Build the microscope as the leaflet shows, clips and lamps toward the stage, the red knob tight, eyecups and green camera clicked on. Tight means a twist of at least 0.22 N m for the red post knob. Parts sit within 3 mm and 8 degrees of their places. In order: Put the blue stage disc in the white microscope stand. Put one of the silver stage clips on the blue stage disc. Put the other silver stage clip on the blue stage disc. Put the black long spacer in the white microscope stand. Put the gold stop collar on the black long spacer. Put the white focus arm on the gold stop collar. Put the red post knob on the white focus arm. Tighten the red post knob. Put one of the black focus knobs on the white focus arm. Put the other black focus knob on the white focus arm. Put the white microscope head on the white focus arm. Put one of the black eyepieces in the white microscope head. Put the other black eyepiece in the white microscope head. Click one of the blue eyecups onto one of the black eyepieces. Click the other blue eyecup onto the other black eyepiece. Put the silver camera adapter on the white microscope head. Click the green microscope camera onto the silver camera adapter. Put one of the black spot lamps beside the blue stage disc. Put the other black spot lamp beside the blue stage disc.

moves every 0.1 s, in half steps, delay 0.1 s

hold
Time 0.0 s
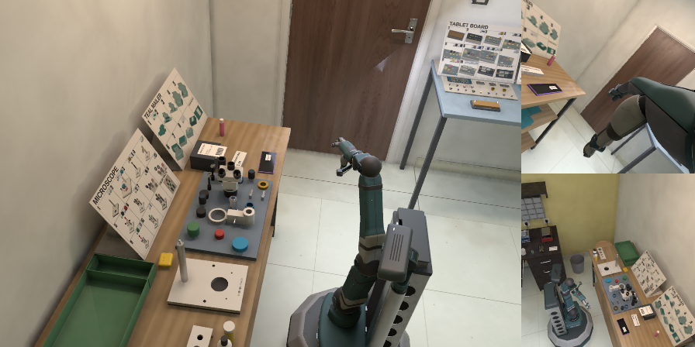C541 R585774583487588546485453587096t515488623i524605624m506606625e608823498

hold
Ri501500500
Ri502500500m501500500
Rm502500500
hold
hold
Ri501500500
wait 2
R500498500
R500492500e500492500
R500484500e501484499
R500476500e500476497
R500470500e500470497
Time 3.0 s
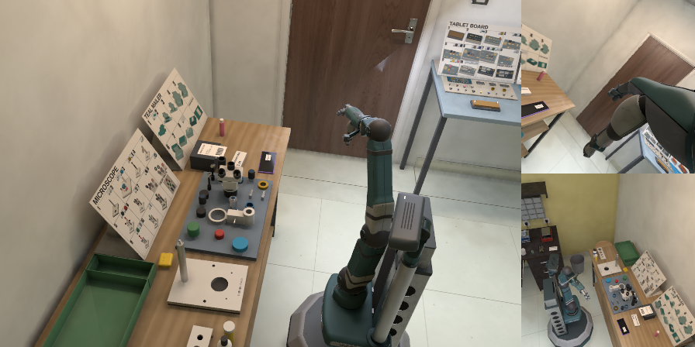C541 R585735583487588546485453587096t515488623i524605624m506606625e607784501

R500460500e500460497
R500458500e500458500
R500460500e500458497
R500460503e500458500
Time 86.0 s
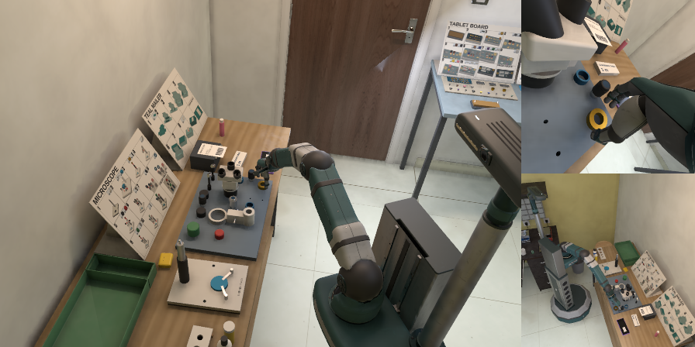C541 R515817597500600500470500595058t515510624i524584625m506583625e549715501

R501520499
R501510499
R500504500
hold
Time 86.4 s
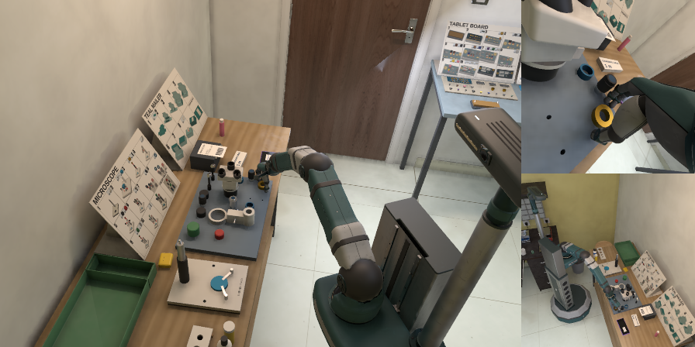C541 R515821597500600500470500595058t515510624i524584625m506583625e549717502

hold
Rt501506500i500495500m500495500
hold
Ri500495500m500495500
Rt500504500i500495500m500495500
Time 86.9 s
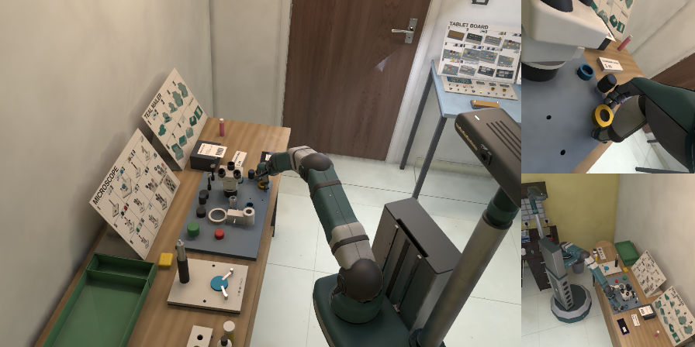C541 R515821597500600500470500595051t515514624i524580625m506580625e549718502

Rt500504500i500495500m500495500
Ri500495500m500495500
Rt500504500i500495500m500495500
Rt500504500i500495500m500495500
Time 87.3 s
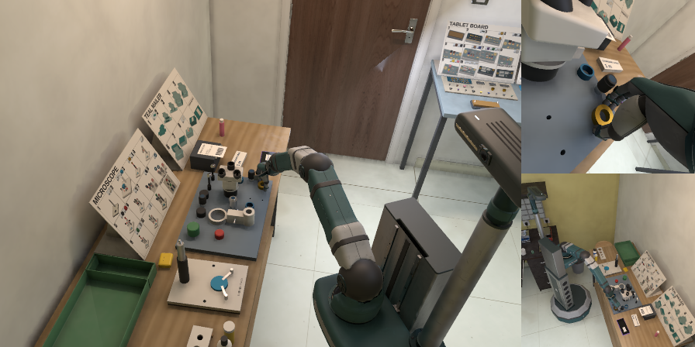C541 R515821597500600500470500595041t515518624i524574625m506574626e549718502

Ri500499499m500498499
Rt500510498i500496499m500496498
Rt501518496i499493498m500493497
Rt501518496i499492499m500492498
Rt501518496i499490498m500490497
hold
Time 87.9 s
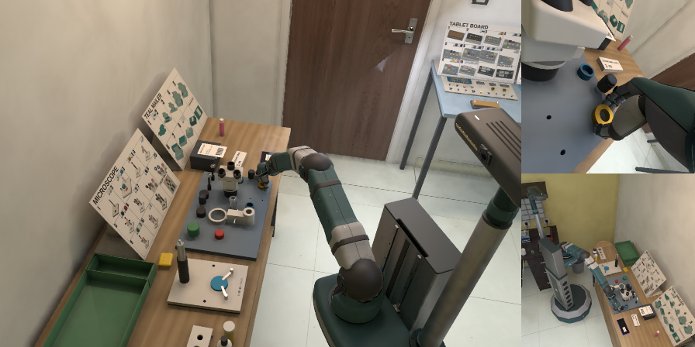C541 R515821597500600500470500595036t515521624i524572625m507572625e549718502

hold
hold
R500496500
R500484500
R500472500
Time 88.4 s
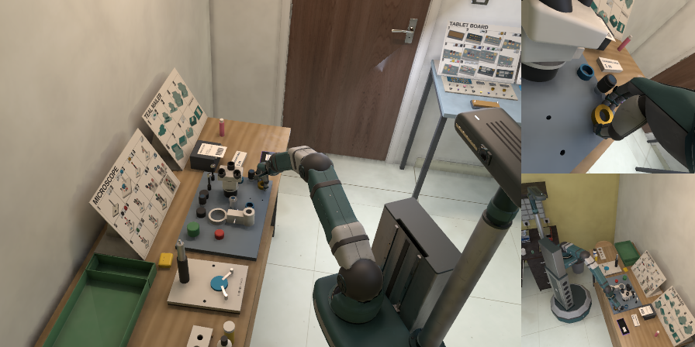C541 R515821597500600500470500595036t515520624i524572625m507572625e549717502

R501472499
R501480499
hold
R500496500
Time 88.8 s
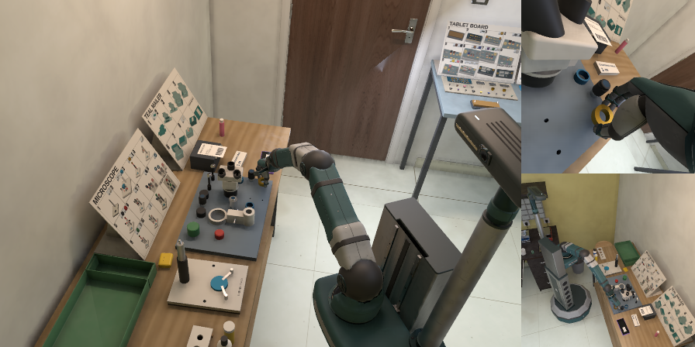C541 R516816597500600500470500595036t515520624i524572625m507572625e549714501

hold
hold
R496458490
R489418477500496500500t502518496
R478398454501492499500
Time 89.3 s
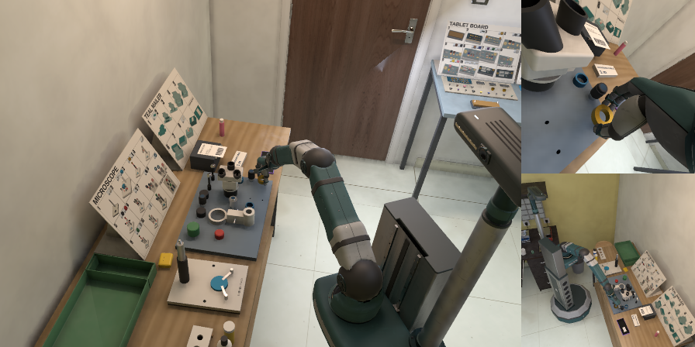C541 R515810596500600500469500595036t515520624i524572625m507572625e549711499

R468398436504488499500
R460404422504486499500
R455412410503484497500
R451420403501482496500
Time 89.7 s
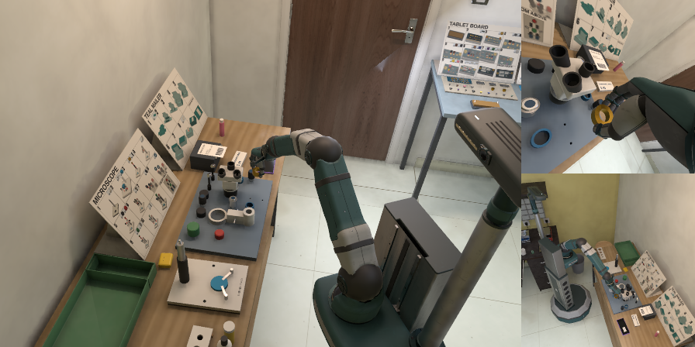C541 R508789581501600504461497592036t516520624i524572625m507572625e549691487

R448424403500480497500
R445428400500480497500
R444430399499480499500
R441432399499480499500
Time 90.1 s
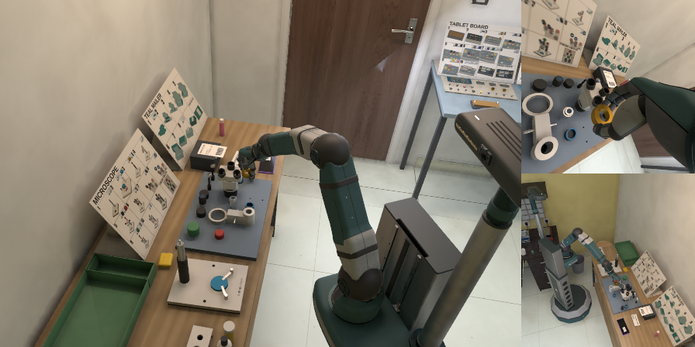C541 R497773560502600506448496585036t516520624i524572625m507571625e550676470

R437436397496480499500
R434442397494480497500
R431446397493480498500
R427452393494480500500
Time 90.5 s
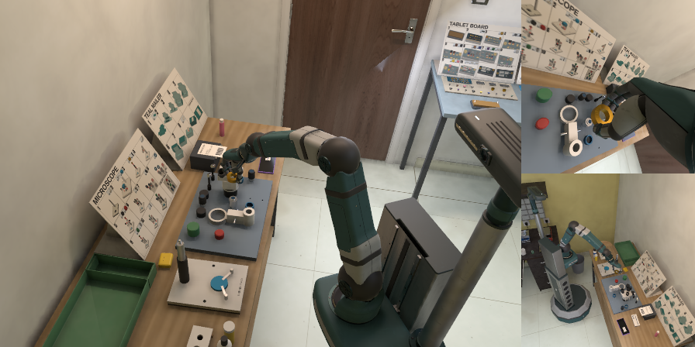C541 R485759538503600504435498576036t516520624i524572625m507571625e552668455

R427462390494478500500
R425470389494478500500
R425476386494476500500
R424484381496476501500
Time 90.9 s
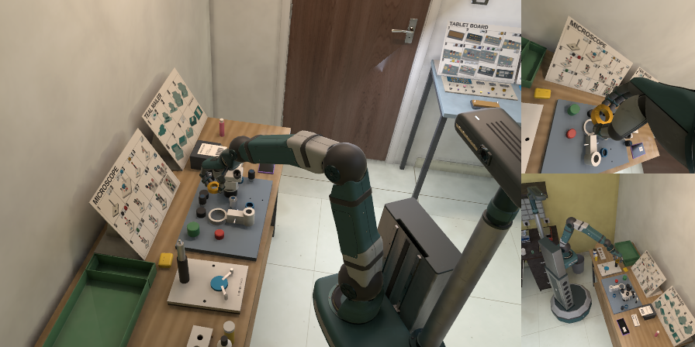C541 R470751515503600502424501565036t516520624i524572625m507571625e553664444

R424492381496476501500
R427508384497476500500
R430522390499476501500
R441542407499480501500
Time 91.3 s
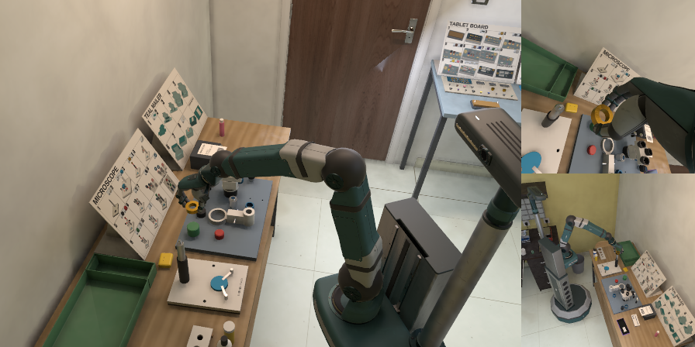C541 R454752489502600500412502548036t516520624i524572625m507571625e550664438

R456558429499486501500
R474562456499492501500
R488554479
R494540491
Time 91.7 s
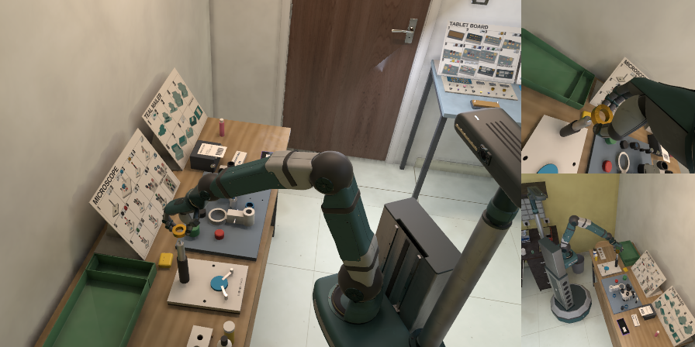C541 R448765479502600500409502542036t516520624i524572625m507571625e543666439

R497524494
R500512497
hold
hold
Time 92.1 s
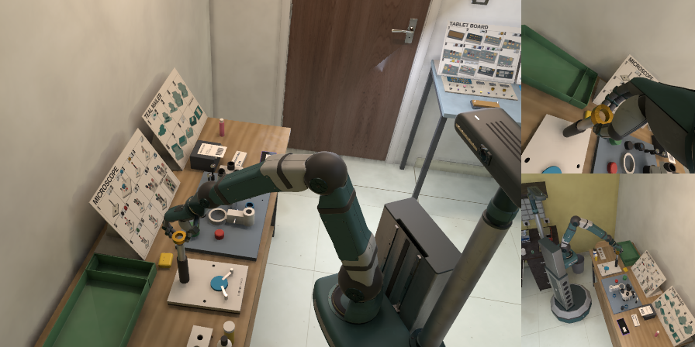C541 R448768479501600500409501542036t516520624i524572625m507571625e542667439

hold
R500512500
R500526500499502501500
R499526501
R499520501
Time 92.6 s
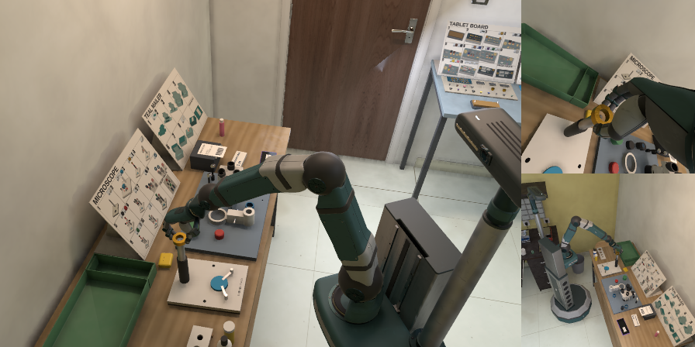C541 R448771479501600499409501543036t516520624i524572625m507571625e540667440

R500514500
R500512500t502518496m499492498
hold
hold
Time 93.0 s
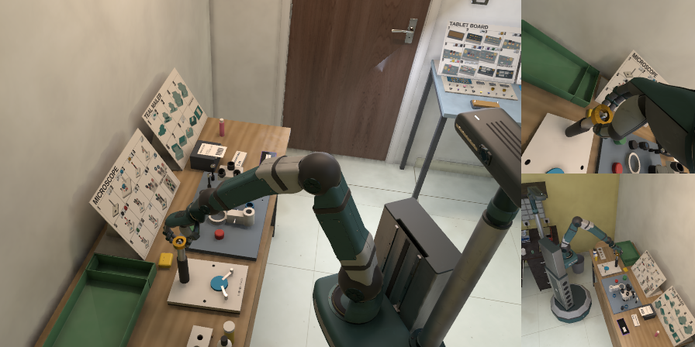C541 R447775479501600499410501543036t516520624i524572625m507571625e538668441

R501500499
hold
R500504500
R500526500
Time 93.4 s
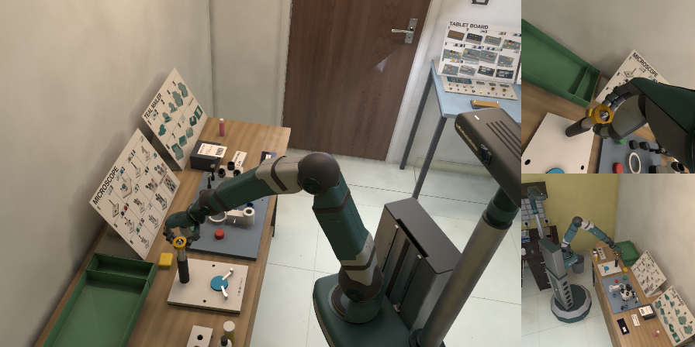C541 R447775479501600499410501543036t516520624i524572625m506571625e538669441

R500550500
R500560500
R501560499
R501546499
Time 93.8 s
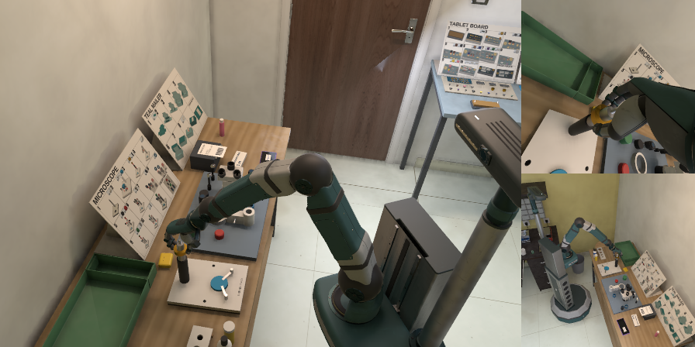C541 R447784479501600499410501543036t516520624i524572625m506571625e533671443

R500530500
R500514500
hold
hold
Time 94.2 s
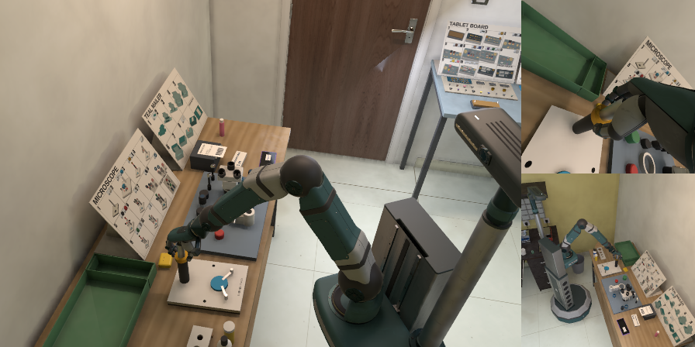C541 R447792479501600499410501543036t516520624i524572625m506571625e529674445

hold
Rt500509498i499495499m500496499
Rt500501500i500499500m500499500
R499496499t500498500i500502500m500502500
R499492499t500496500i500504500m500504500
